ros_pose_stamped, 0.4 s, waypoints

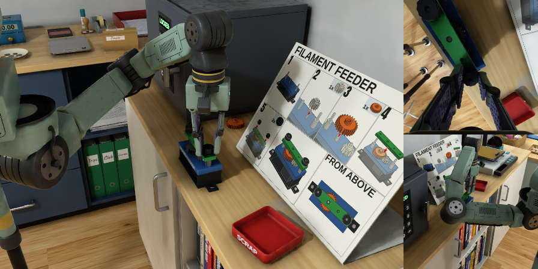R 583 -41 963, 0 -1 -100, 90 -43 1, 24. Base. Camera 343 -724 1405, 27 82 -50, 95 -31 0
pose: {position: {x: 0.5832, y: -0.0409, z: 0.9634}, orientation: {x: 0.846, y: 0.533, z: 0.000, w: 0.004}}
gripper: {position: 0.0236}
base: {forward: 0.0000, left: 0.0000, turn_left: 0.000}

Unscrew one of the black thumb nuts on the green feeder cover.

pose: {position: {x: 0.5833, y: -0.0410, z: 0.9634}, orientation: {x: 0.684, y: 0.729, z: -0.002, w: 0.005}}
gripper: {position: 0.0000}
